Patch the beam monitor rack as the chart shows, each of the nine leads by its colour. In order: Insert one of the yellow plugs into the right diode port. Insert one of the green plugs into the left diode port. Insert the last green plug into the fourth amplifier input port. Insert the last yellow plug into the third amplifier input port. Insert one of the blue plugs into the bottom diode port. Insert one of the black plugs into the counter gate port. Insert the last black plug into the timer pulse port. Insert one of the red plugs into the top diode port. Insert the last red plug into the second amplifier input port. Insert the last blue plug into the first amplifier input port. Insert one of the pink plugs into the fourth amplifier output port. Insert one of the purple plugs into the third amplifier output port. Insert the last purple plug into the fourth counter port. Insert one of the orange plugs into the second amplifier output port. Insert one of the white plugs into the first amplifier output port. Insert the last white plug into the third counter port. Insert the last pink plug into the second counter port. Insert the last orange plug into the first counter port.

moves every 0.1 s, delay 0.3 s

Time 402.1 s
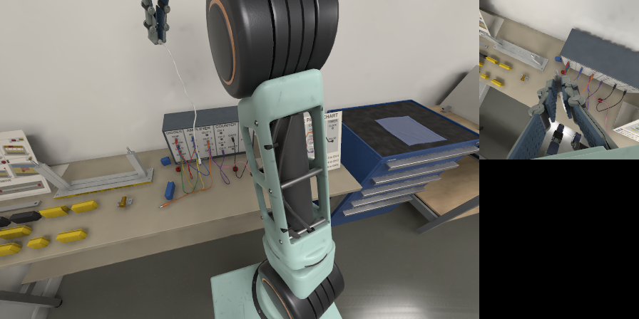C546 R446523383465590527562500579011e506508298 E486546

R491529491492509493500
R494529493492509493500
R495529492492510494500
R495530490492510494500
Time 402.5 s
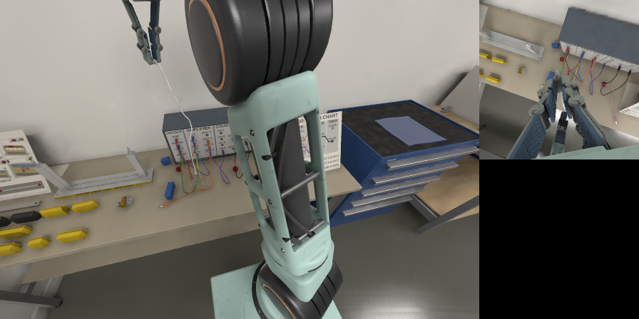C546 R442533375477595523571500570010e503507295 E486546

R493529486492509494500
R493530484491509495500
R494539486492508495500
R497548494492507496500
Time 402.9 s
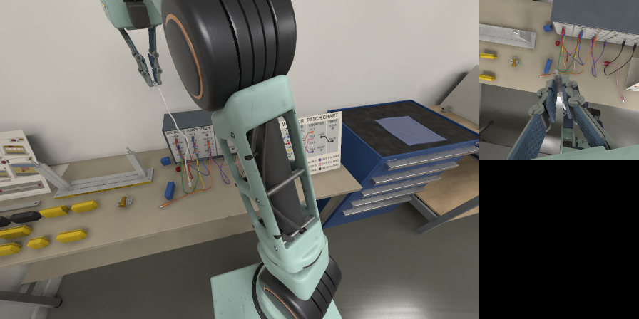C546 R439548371491599513581500558010e496510297 E486546

R503551512492507495500
R512548528491508494500
R530545525490508494500
R544540514491507496500
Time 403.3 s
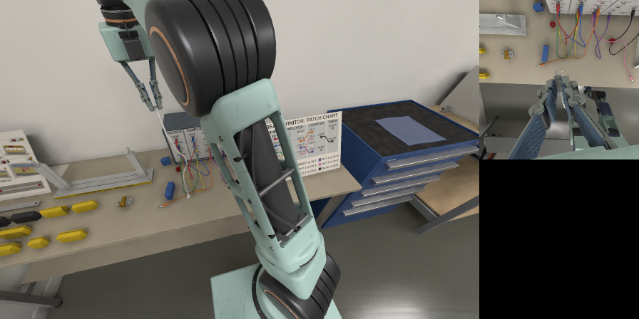C546 R437563366498600504587500549010e494512298 E486546

R539538519500506500500
R524543533508506503500
R514550539512506505500
R511553538514505506500
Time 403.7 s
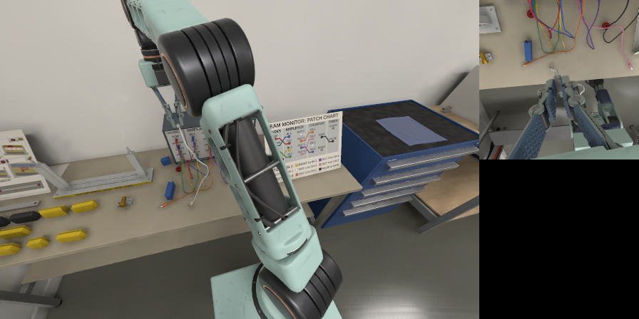C546 R451585376506599489593499538010e493517308 E486546

R512552535515505505500e500500499
R512553534516505505500
R510548529520505505500
R511540524522505505500
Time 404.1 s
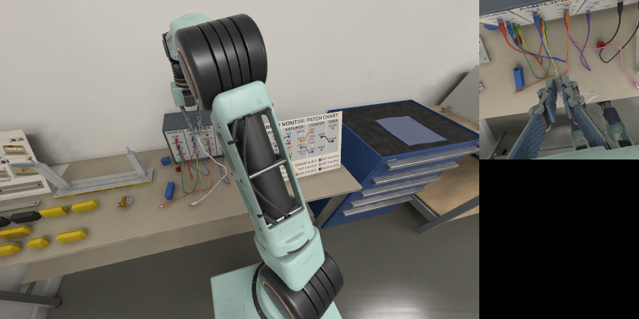C546 R458607392498600505595500530010e494518310 E486546

R505525521517503504500
R498513520508501502500
R496506514
R498501506
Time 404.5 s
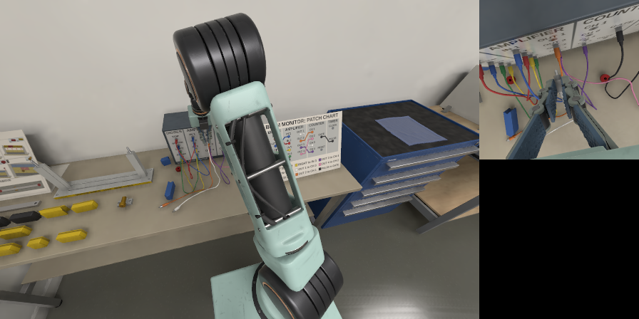C546 R462625403493595529597500524010e494517309 E486546

R500499500
R500500500501500500500
hold
hold
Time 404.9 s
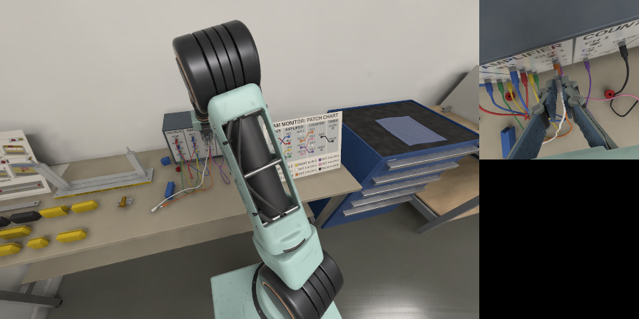C546 R461629408491593535597500523010e493519311 E486546

R499499504499500500500
R498499509
R497499511
R497499511499499500500
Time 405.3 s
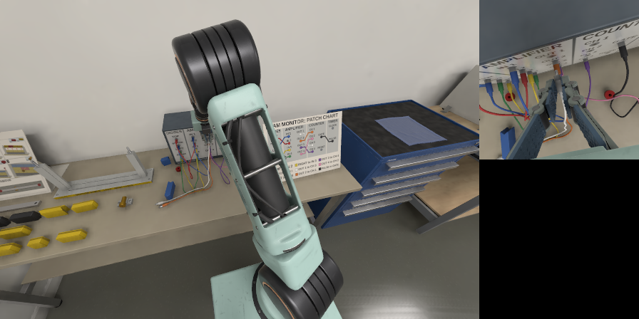C546 R461629409491593536597500523010e493519312 E486546

R498499509
R498500509500500500500
R498499509
R498499510
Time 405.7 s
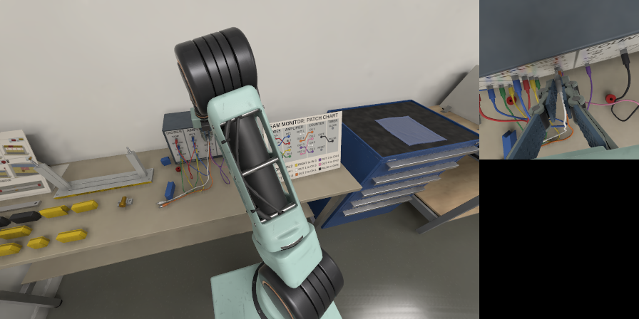C546 R460628413491594534597500523010e492522316 E486546

R498501512
R498502512
R498500511
R499497508
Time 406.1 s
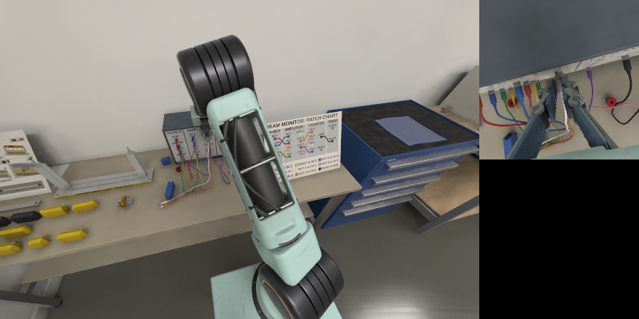C546 R459628416492594533597500523010e492524318 E486546

R499497509
R499499509
R499499507
R500499504
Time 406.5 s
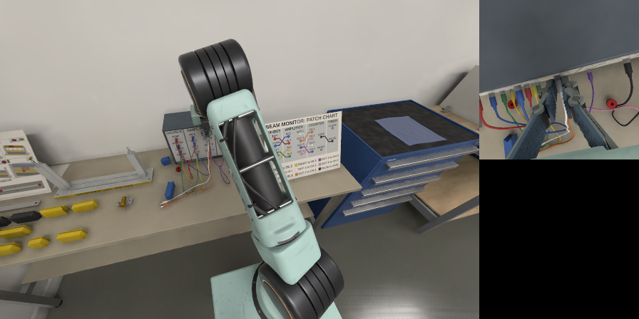C546 R459628417492594532597500523010e491525319 E486546

R501499500
R501499497
hold
R501499497
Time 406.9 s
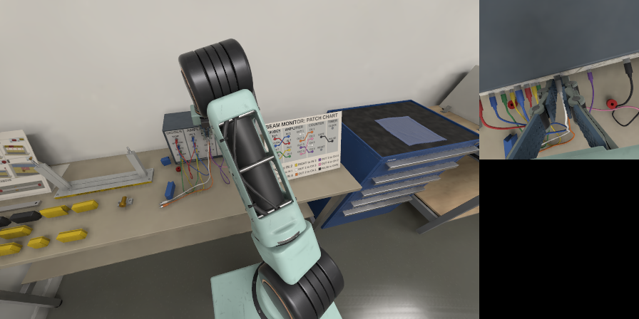C546 R459628417492594533597500523010e492524318 E486546

hold
hold
R501499497500500499514
hold
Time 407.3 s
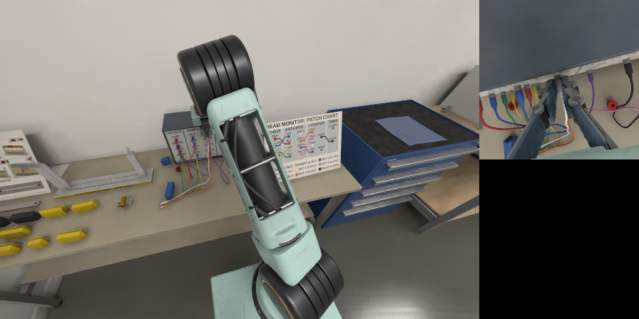C546 R459629416491593535597500523010e492524317 E486546

hold
hold
hold
hold
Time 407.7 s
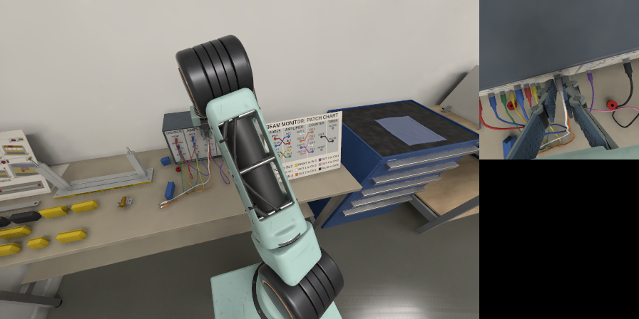C546 R459628416492593535597500523017e492524317 E486546

hold
hold
R501493496500500500497
R502486490
R504481478500499500500
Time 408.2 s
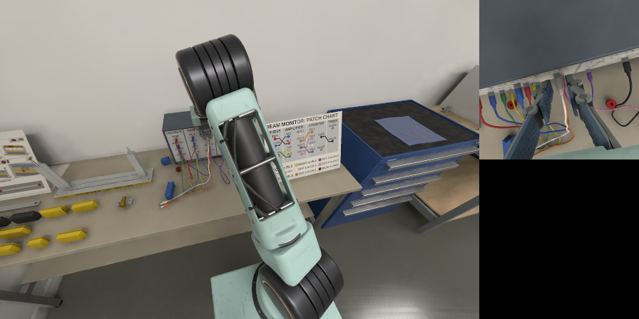C546 R460628416492593535597500523025e491523317 E486546

R502483467499496500500
R493489460499486500500
R484497457498476499500
R478503462498472499500
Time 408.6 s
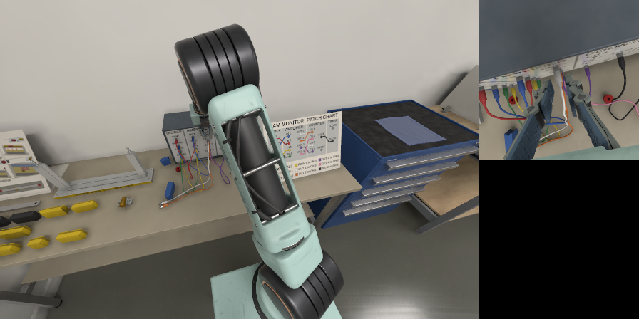C546 R461622409491593535597500524022e495517309 E486546

R474507466498470499500
R473508468498470499500
R473508469498470499500
R472510470499469499500
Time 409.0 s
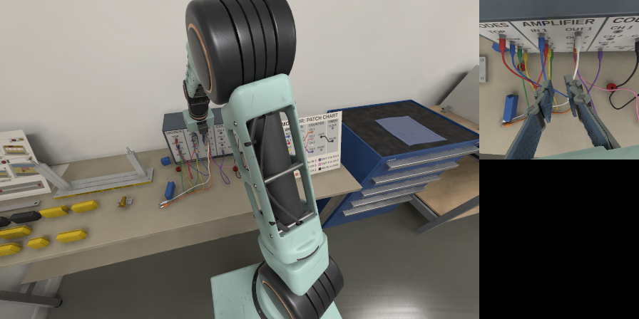C546 R455621394483594530586500552022e501512304 E486546

R472512473499470498500
R472513474499469498500
R471513475499469499500
R471515475499470499500
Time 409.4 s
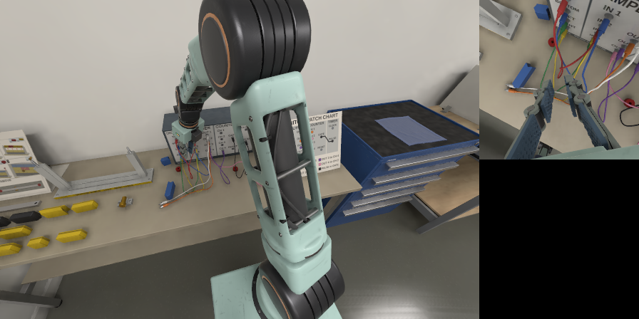C546 R443625380473595518554499584022e503511305 E486546

R471516476500470498500
R471518476500470498500
R472520476500470499500e483517515
R474525477500470499500
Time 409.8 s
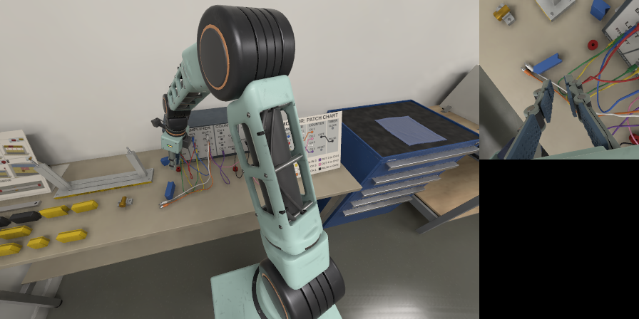C546 R431631368471596503511500599022e501515311 E486546

R477527479500473499500
R484527485500481500500
R491524492501490500500
R497514497501496500500
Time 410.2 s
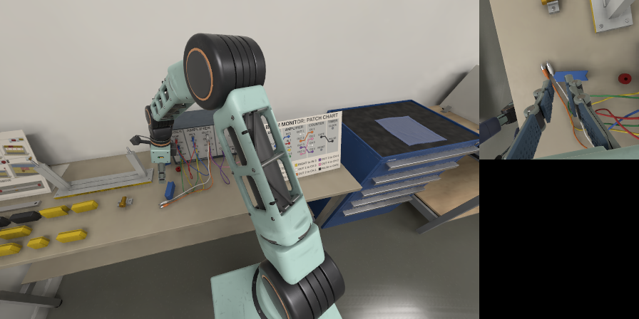C546 R418641357476597490461500592022e492525319 E486546

hold
hold
hold
hold
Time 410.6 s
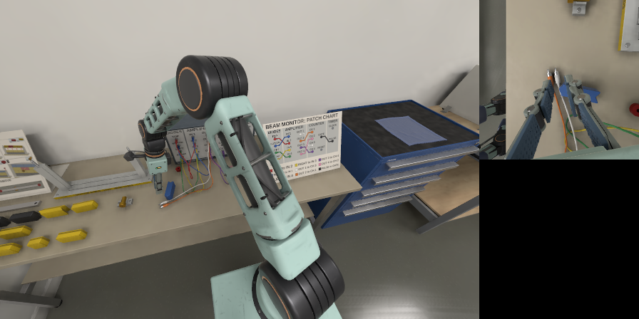C546 R415649353478597487448500585022e489529322 E486546

hold
R493507495499502502491
R486517490498505504500
R484532488497506504500
R486541490498505504500
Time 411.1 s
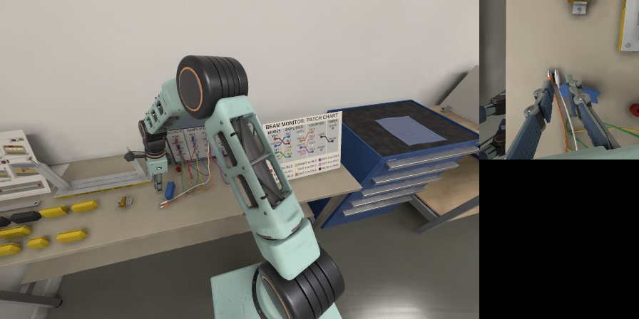C546 R415649353478597487448500586022e489529322 E486546

R492537494
R497525497500501501500
R499516499
R500510500500500500539
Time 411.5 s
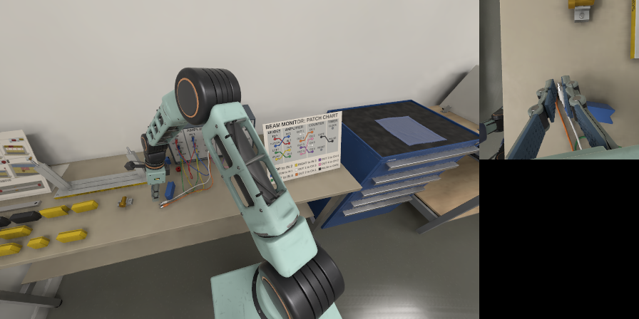C546 R409662349472595485455500589013e486536326 E486546

R501505500
R500501500
R500500500
hold
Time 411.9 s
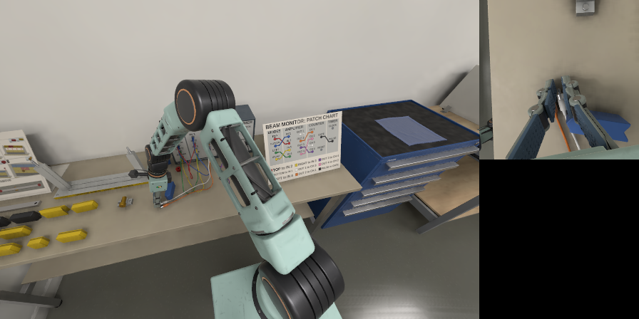C546 R408670348471595485455501589015e483541329 E486546

hold
R500500500500500501468
hold
R500500500500500500500
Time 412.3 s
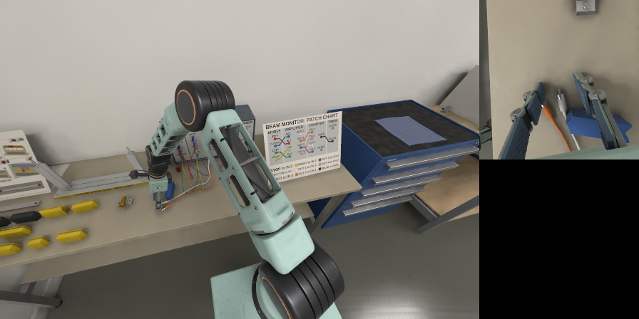C546 R408670348471595485455500589052e483541329 E486546

hold
hold
hold
hold
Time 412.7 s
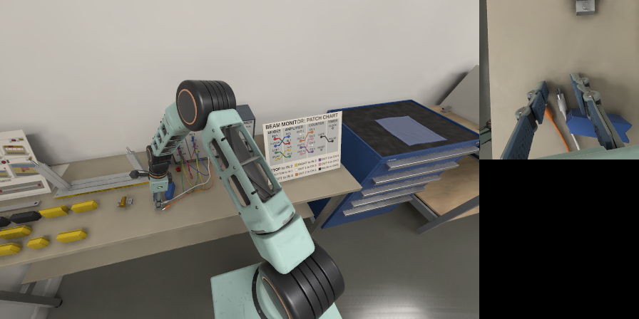C546 R408670348471594485455500589027e484541329 E486546

R503499501
R507499501
R508499502
R508500501
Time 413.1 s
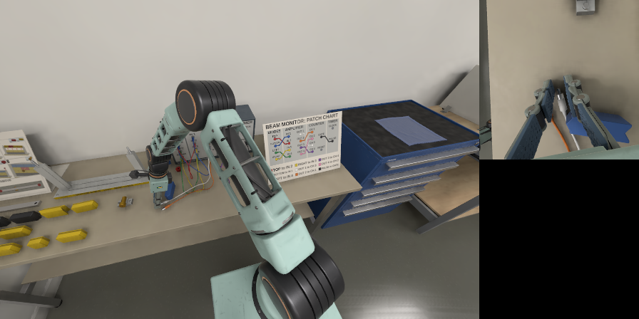C546 R408670348471595485455500589020e484541329 E486546

R507500496500499500500
R506500491500498500500
R505500488500497500500
R506500488500497500500
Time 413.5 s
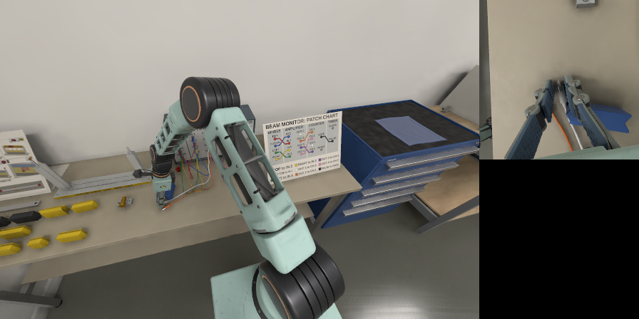C546 R411670348471594485455500589020e486540330 E486546

R506500489500497500500
R506500490500497499500
R507501496
R509501502500499500500
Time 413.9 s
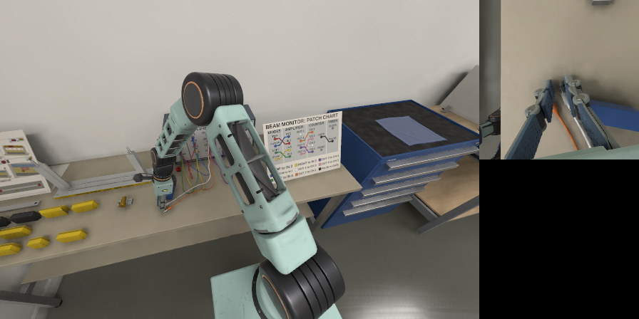C546 R414670343471594484451500587020e488537329 E486546

R510500506
R509500506
R506502504
R502503501
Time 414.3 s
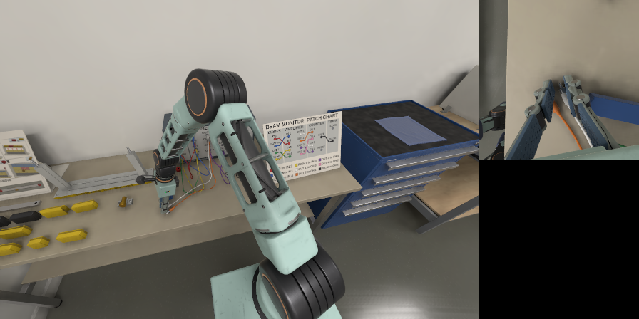C546 R418670343472594484449500586020e490537329 E486546

R500503500
hold
hold
R500501500500500500480
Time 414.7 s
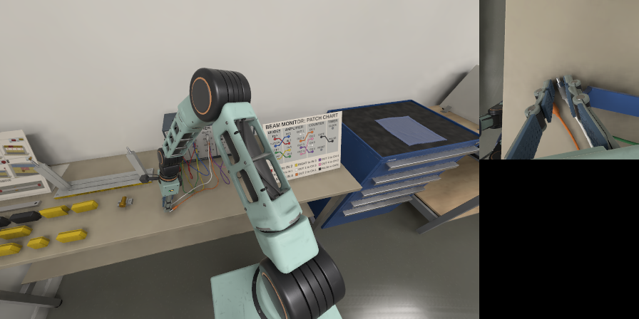C546 R419671344472594484449500586020e491537330 E486546

R500500500
hold
hold
hold
hold
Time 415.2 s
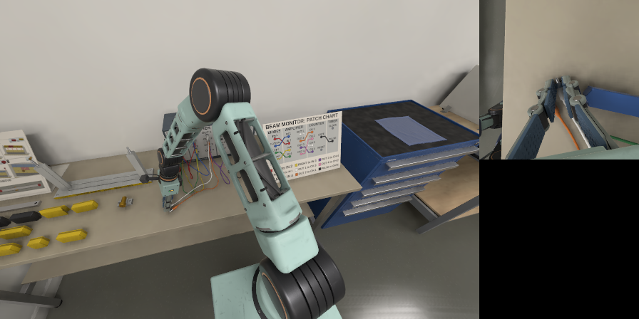C546 R419671344472594484449500586012e491537330 E486546

hold
hold
R502499497500496500500
R504498493500491500500
R505498491500490500500
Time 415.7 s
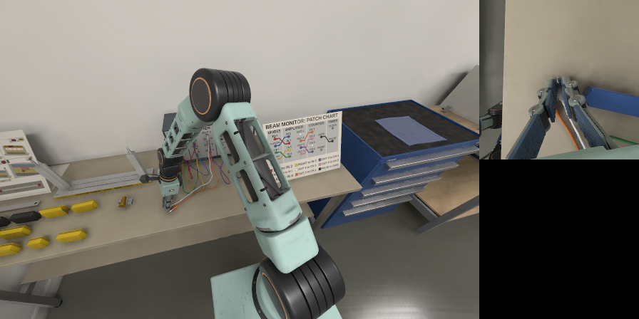C546 R419671344472594484449500586011e491537330 E486546

R505499492500490500513
R502500495
hold
R500500500
